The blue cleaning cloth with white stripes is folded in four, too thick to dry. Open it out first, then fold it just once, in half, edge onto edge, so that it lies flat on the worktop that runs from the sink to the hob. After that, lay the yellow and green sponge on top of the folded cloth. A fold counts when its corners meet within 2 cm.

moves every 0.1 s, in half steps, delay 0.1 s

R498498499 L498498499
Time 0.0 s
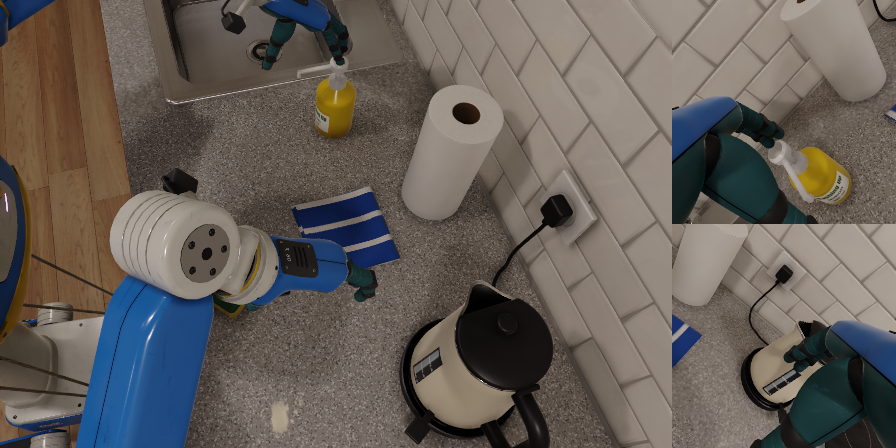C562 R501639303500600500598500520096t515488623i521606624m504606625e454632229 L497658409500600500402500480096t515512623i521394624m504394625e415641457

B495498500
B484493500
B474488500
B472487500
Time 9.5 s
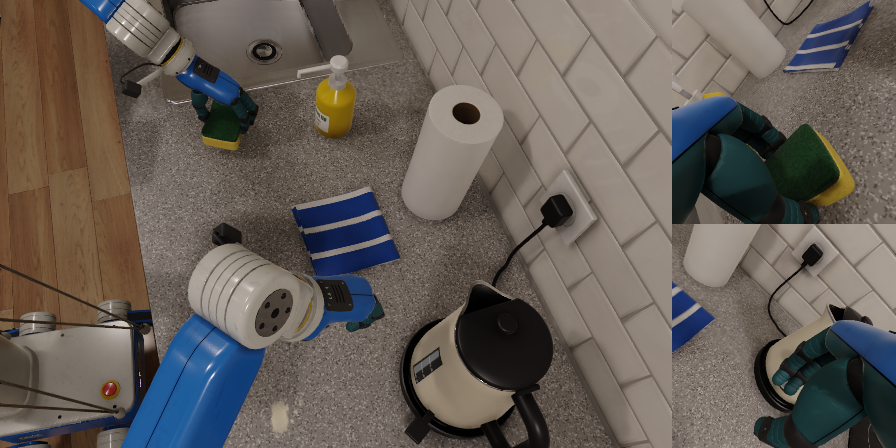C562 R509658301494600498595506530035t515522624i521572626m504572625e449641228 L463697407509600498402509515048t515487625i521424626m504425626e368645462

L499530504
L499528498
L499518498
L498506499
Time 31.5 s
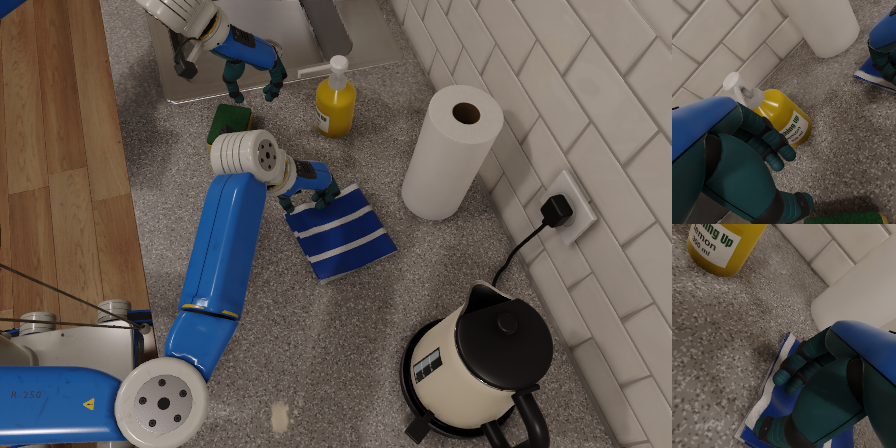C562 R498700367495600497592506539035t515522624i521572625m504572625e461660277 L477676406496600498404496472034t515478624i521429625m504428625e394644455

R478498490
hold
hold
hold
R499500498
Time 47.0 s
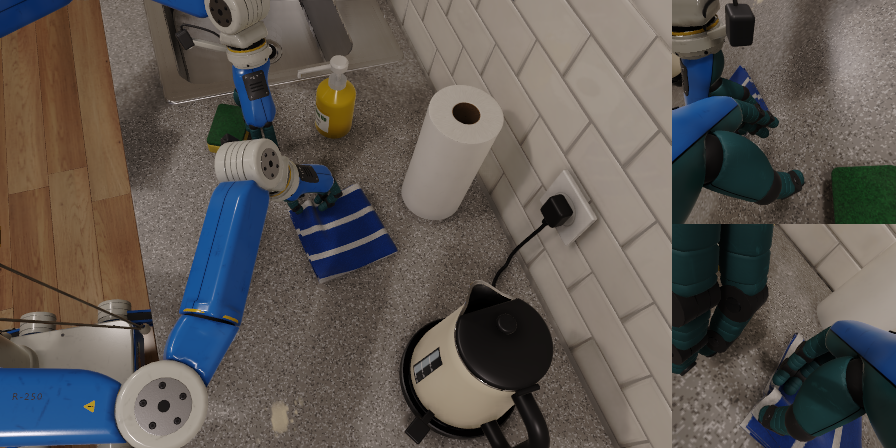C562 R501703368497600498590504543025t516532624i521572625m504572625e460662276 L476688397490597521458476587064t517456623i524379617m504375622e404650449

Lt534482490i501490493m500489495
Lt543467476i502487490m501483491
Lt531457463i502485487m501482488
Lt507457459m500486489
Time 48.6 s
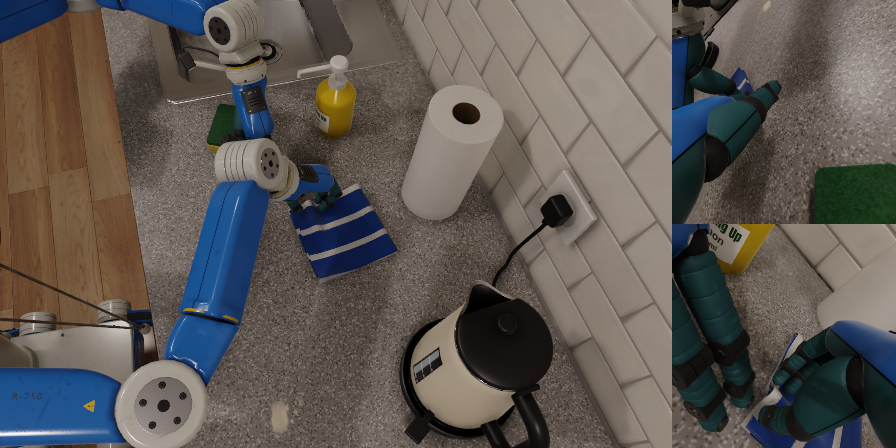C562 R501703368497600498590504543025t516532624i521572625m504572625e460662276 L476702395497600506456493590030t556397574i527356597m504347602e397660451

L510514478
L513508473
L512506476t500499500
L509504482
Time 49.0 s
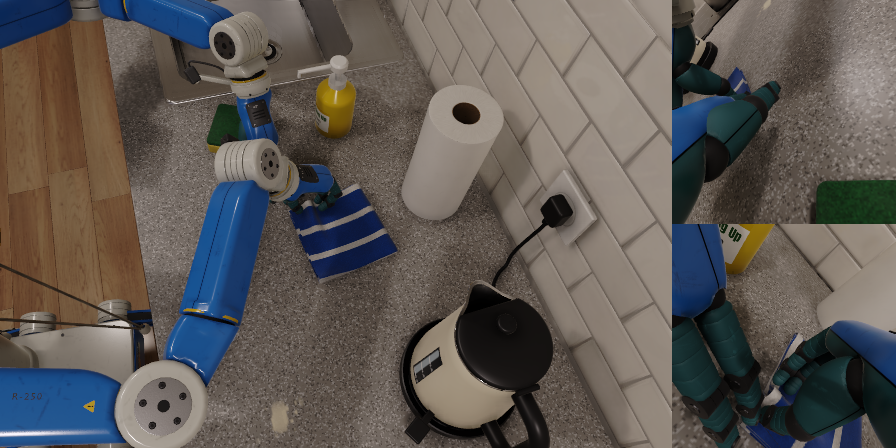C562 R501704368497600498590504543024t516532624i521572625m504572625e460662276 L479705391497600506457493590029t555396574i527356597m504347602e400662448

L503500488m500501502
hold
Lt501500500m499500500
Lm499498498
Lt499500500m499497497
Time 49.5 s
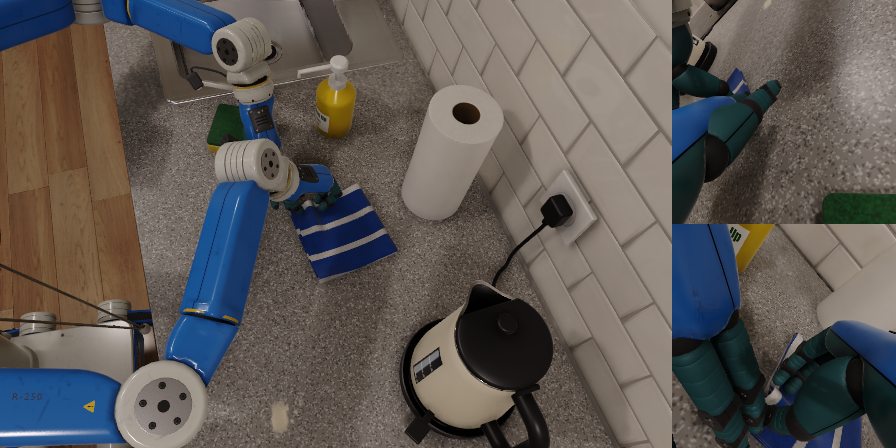C562 R501703368497600498590504543024t515533624i521572625m504572625e460662276 L479705389497600506457493590028t556396574i527356597m505349604e401663448

R499496498
R499490498 Lm499497497
R499484498502500499500 L497496497t501500500m498497497
R499482498 L495496497m498499499
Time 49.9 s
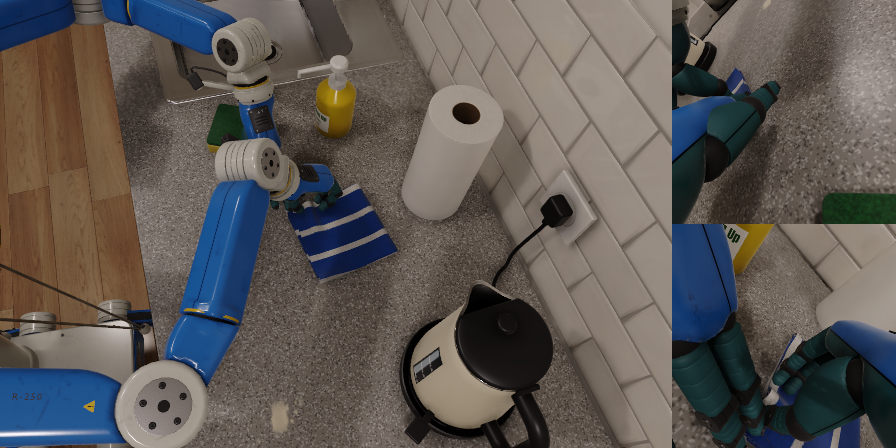C562 R501702368497600498590503543024t515533624i521572625m504572625e460661276 L479705389497600506457493590030t555396574i527356597m505345601e401662448

R502486499 L493498496m498501501
R506490502501500498500 L493498496m500501500
R507494504 Lm501501500
R508496502501500498500
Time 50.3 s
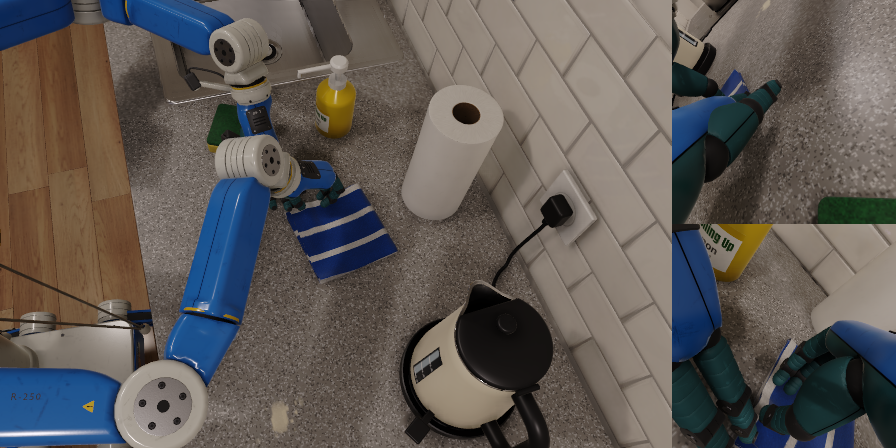C562 R502701368498600499590502543024t516533624i521572625m504572625e461661276 L478705389497600506457493590029t556396574i527356597m503347602e401663448

R506498502
hold
R499496498
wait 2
Rt500492500
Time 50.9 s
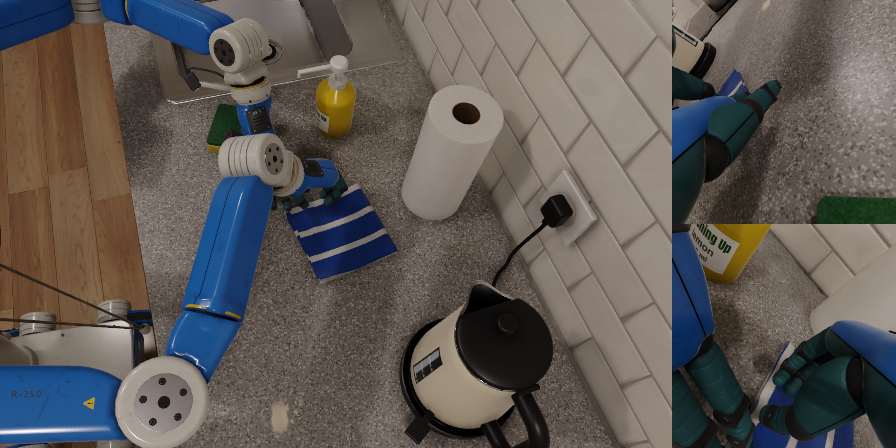C562 R503701369499600499590502543024t516533624i521572625m504572625e461660277 L478705389497600506457493590029t556396574i527356597m504347602e400663448

Rt499488500
hold
hold
hold
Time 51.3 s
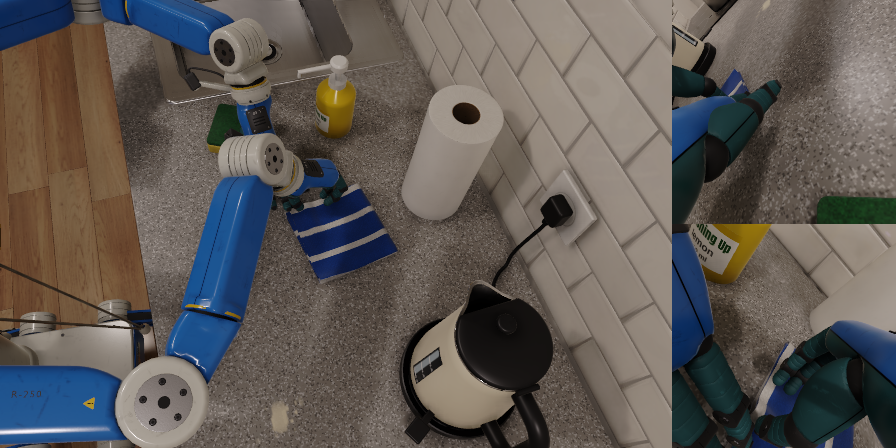C562 R503701369499600499590502543035t515522624i521572625m504572625e461660277 L478705389497600506457493590029t556396574i527356597m504347602e400663448

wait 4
L499498496
L500502492
R499498498 L500506492
R499500498 L500508494
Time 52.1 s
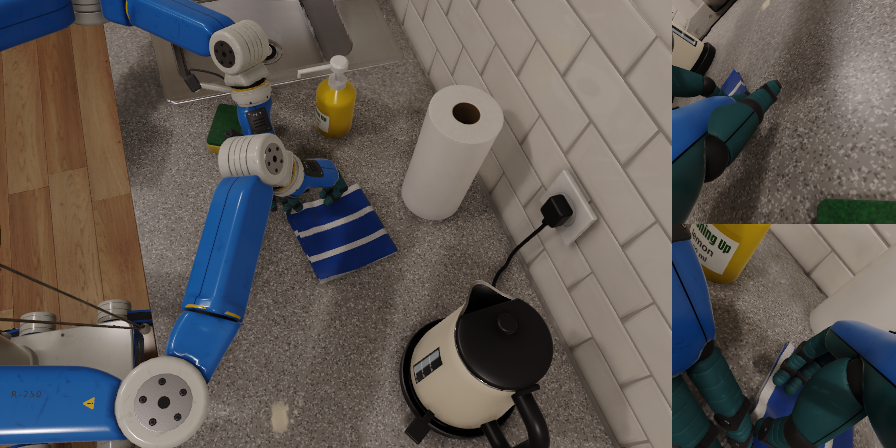C562 R503701369499600499590502543036t515521624i521572625m504572625e461660277 L478706388497600506457493590029t556396574i527356597m504347602e401663448

R499502498 L499510496
R499506498 L499510498
R499508498 L499508498
R499510498
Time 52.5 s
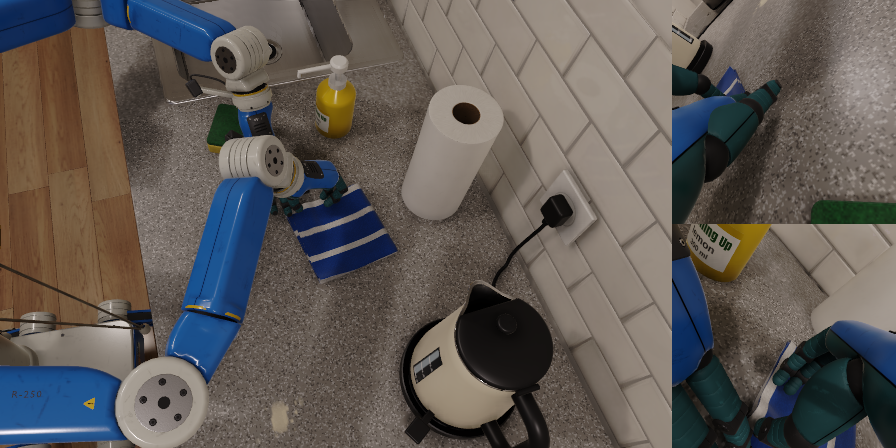C562 R503702369498600499590502543036t515521624i521572625m504572625e460661277 L478708388497600506456493590029t556396574i527356597m504347601e401664447

R499508498 L499500498m500500501
R499504498
hold
R499500498 Lm500502502
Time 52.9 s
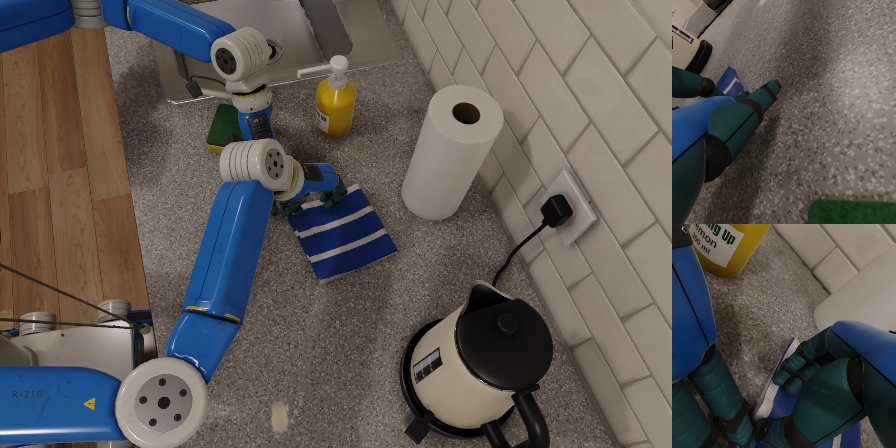C562 R503704369499600499590502543036t515521624i521572625m504572625e460661277 L478709388497600506456493590030t556396574i527356597m504346601e401664447

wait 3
Rt502511500 Lm501502502
Lm501502503
hold
hold
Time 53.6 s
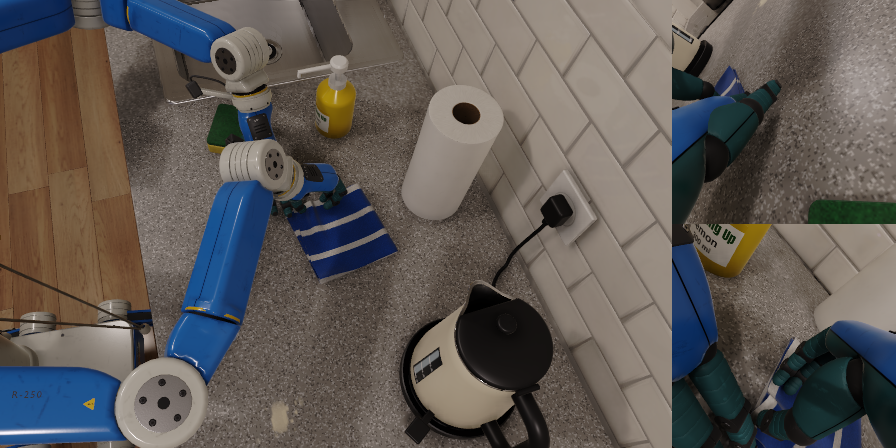C562 R503704369499600499590502543026t516531624i521572625m504572625e460662277 L478709388497600506456494590030t556396574i527356597m504346602e401664447

Rt500502500
Lm500502502
hold
Lm500503502
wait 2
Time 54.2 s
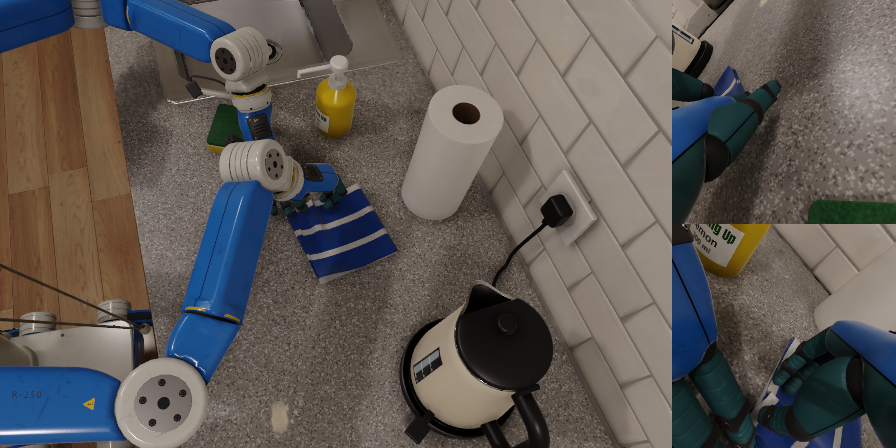C562 R503704369499600499590502543025t516532625i521572625m504572625e460662277 L478709388497600506456494590029t556396574i527356597m504347602e400664447

Rt500502500
Rt501511499
hold
hold
Lm501501503
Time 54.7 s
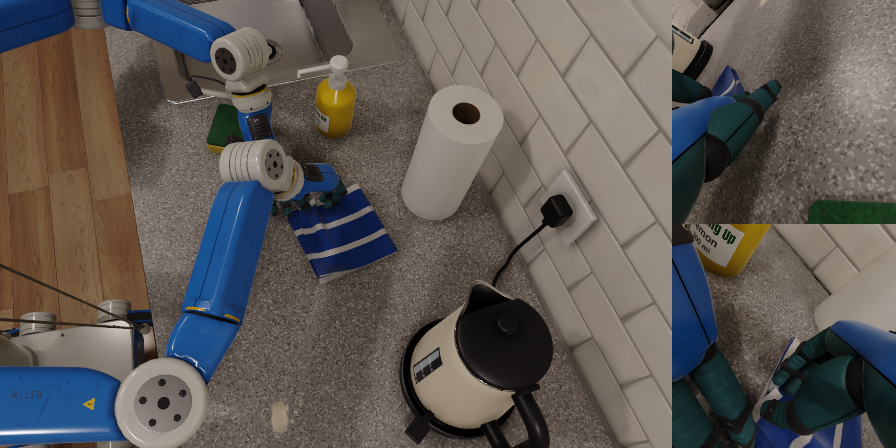C562 R503704369499600499590502543016t517541624i521572625m504572625e460662277 L478709388497600506456494590029t556396574i527356597m504347602e401664447

hold
hold
hold
hold
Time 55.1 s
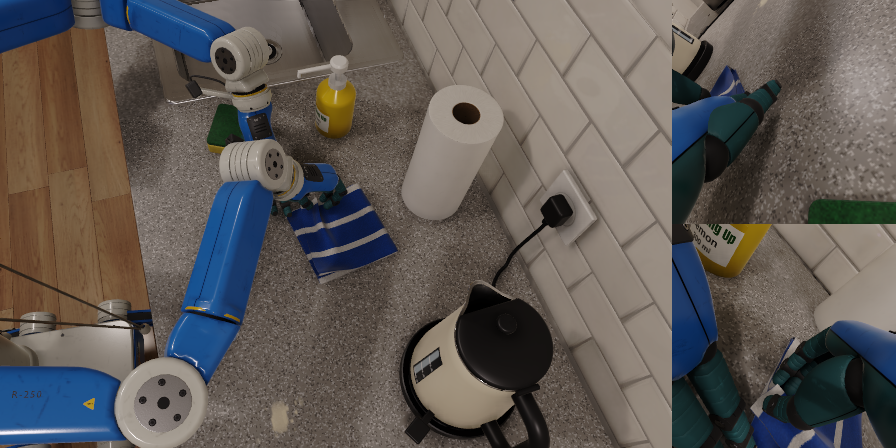C562 R503704369499600499590502543014t517542624i521572625m504572625e460662277 L478709388497600505456494590029t556396574i527356597m505346602e400664447

R499498498503500497500 Lm500502501
R497496497504500491500
R497496497505500489500 Lm500501500
R497496497505500489500 Lm500502501
R499496498504500493500 L498500499502500501500m500502500
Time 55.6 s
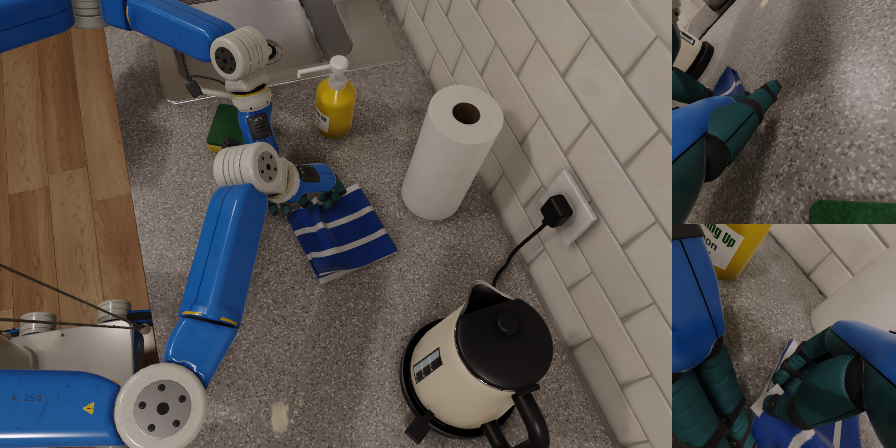C562 R503703369504600502590495543014t517543624i521572625m504572625e460663275 L479708388497600505456494590029t556396574i527356597m504348604e400665447

Le504492501
Lm501500496
hold
Lm500501500
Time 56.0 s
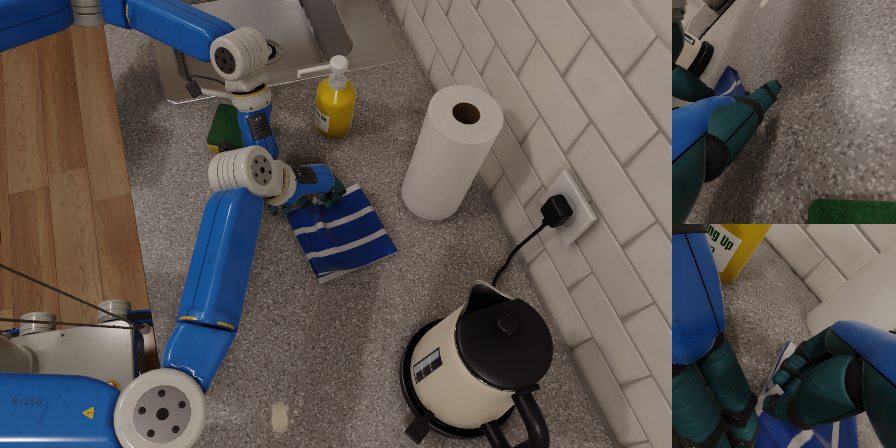C562 R503703369506600503590493543014t517543624i521572625m504572625e460663274 L478709388497600505456494590029t556396574i527356597m505348601e400663448

Ri501494501m499494502 L499498498m500500501
hold
Ri501494500m499494501 Lm500501502
Ri500494500m500493500 Lm500502504
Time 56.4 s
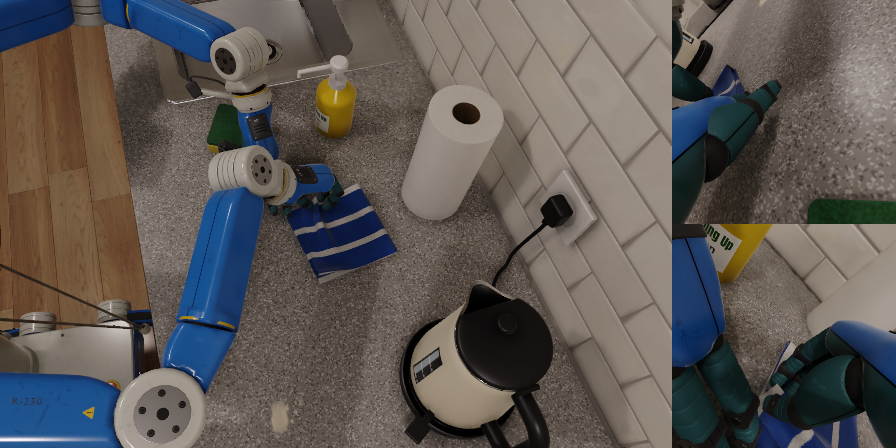C562 R503703369506600503590493543009t517543624i522566626m503566627e460663274 L478709388497600506456494590029t556396574i527356597m505347601e400663448

Ri500494500m500493499
Ri500494500m501492499
Ri500494500m501493499 Lm499500501
Ri499494499
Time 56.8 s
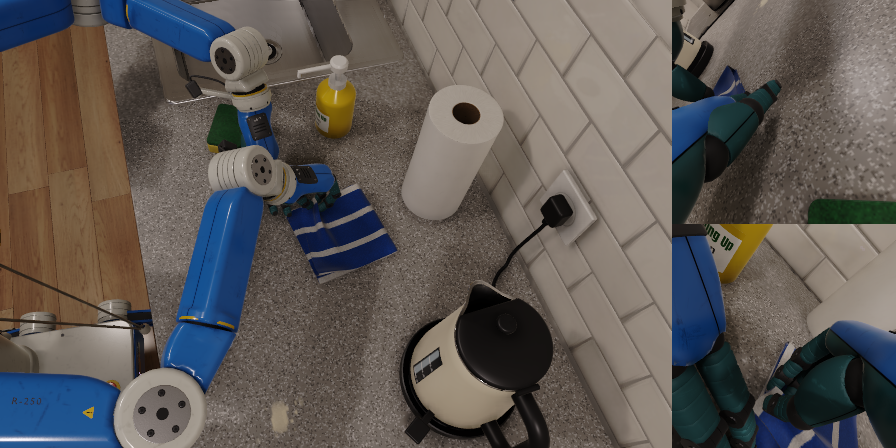C562 R503703369506600503590493543001t517543624i522560626m504558626e460663274 L478709388497600505456494590029t556396574i527356597m505347602e400663448

hold
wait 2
R499496498t498503500i500493499m500494499
R499494498
Rt498504500i500492498m500494499
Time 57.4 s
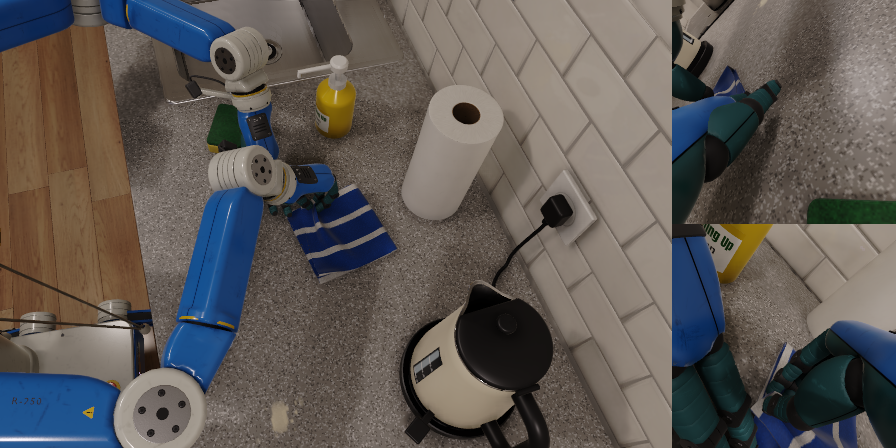C562 R503703369506600503590493543000t516541625i521556627m504552626e460663274 L478709388497600505456494590030t556396574i527356597m504346602e400664448

Rt499501500i500492498m500495500 Lm500502502
Rt500510496i499491497m500496498
R501494498t501520492i498485494m500493496
R503486495500498500500t502528488i497482492m500492495
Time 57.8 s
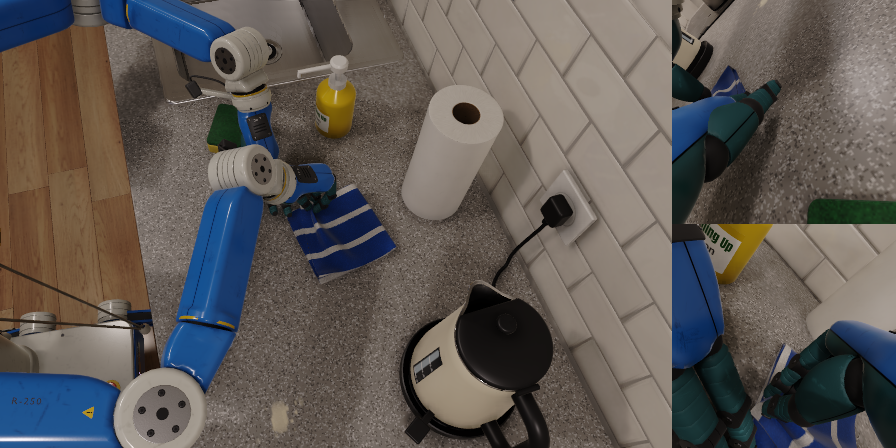C562 R503703369506600503590493543000t516540625i522552626m504550626e460663274 L478709388497600505456494590029t556396574i527356597m504346602e400664448

R510474494500496500500e502492499
R517460490499492502500e505484497
R524456486499488502500
R530462481499484502500
